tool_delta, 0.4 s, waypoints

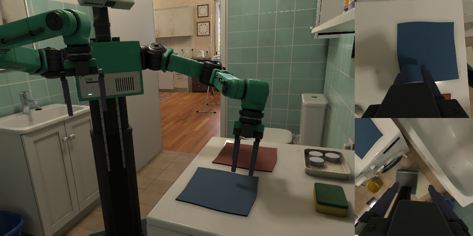R -263 163 705, 0 100 0, -93 0 -37, 80. L 172 358 673, -19 96 -21, -91 -9 40, 38. Camera 1256, -1 27 96, 100 5 0

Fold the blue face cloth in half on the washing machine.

R500500500 L507467509499508499500
